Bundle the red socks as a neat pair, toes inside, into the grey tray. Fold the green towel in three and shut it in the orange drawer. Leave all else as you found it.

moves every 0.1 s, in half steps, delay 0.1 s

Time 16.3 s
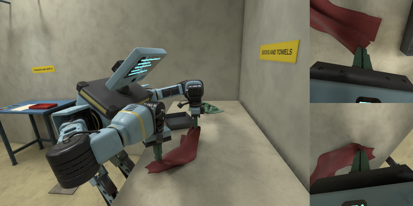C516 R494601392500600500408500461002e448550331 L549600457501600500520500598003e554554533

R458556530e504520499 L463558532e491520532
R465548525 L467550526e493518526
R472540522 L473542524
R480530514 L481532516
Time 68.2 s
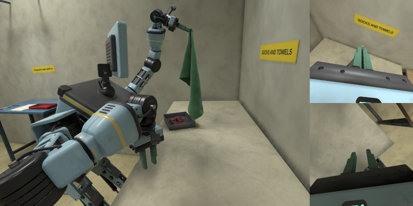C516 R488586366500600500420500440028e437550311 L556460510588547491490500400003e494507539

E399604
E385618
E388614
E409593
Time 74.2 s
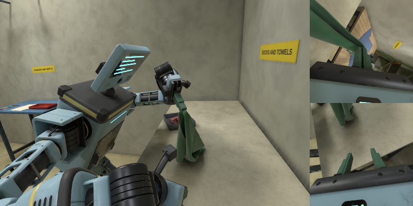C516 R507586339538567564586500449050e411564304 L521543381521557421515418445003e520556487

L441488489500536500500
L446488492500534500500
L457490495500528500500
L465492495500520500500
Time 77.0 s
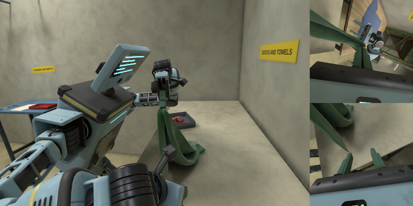C516 R507586339538567564586500449050e411564304 L504539378492557419494418443003e518557482

hold
hold
R483506513502498499524
R466514528501496498500
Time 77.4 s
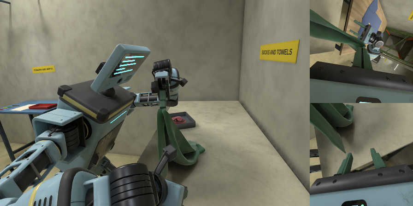C516 R507586339538567564586500449050e411564304 L504539378492557419494418443003e518557482

R451520541501494498500
R445524549502492499500
R452534559504492499500
R466544565504494499500
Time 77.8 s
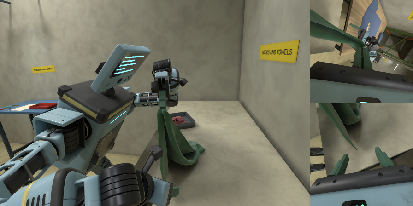C516 R498590347536566566588500452074e402564304 L504539378492557418494418443003e518557482

R488544555
R507538542500498500500
R515532533
R512526528
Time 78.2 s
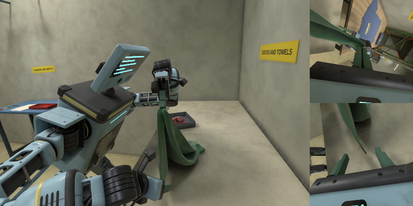C516 R495599359534565568589500455074e401565304 L504539378492557419494418443003e518557482

R508520523
R506514515
R502508508
R501502502
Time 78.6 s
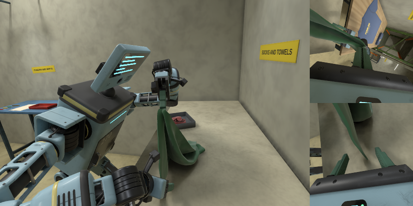C516 R497604364534565568589500455074e404567304 L504539378492557419494418443003e518557482

hold
R500500500500500500460
R500500500500500500460
R500500500500500500460
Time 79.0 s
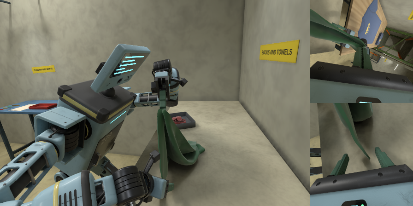C516 R497604364534565568589500455067e404567304 L504539378492557419494418443003e518557482

R500500500500500500460
R500500500500500500462
hold
hold
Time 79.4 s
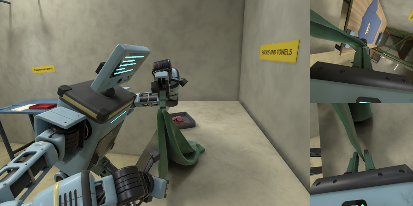C516 R497604364534565568589500455010e404567304 L504539378492557419494418443003e518557482

hold
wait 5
R502498501
hold
R500500500
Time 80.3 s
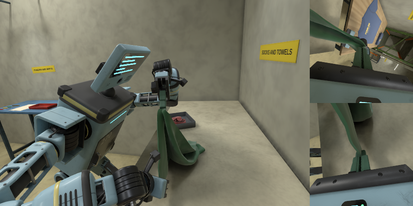C516 R497604364534565568589500455003e405567304 L504539378492557419494418443003e518557482

hold
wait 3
R510478499495502495500 L511490511499496496500
R521452500489502489500e508484498 L523478523500490492500
R532430504483504482500 L535468536499484490500
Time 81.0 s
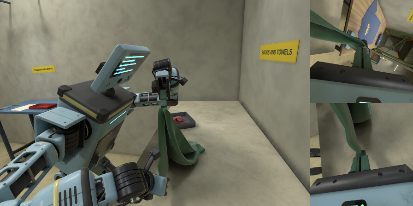C516 R499601364536566566589497454003e405567304 L506538380495557418494418443003e518556483

R538420504478504479500 L540464541501480487500
R543410505475506478500 L546458547500478485500
R547404504477506475500 L549454551500478484500
R547404504477506475500 L549454551500478484500
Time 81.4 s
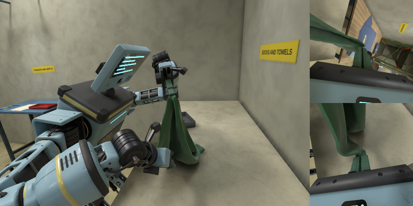C516 R507583365548569553585476454003e411563304 L515530389513557419495419442003e520550490

R546404502477506475500e548466507 L552456552500478485500
R549404503475506476500 L556456553500478485500
R551404504475506476500 L559456554500478485500
R555408505477506475500 L563458553500478485500
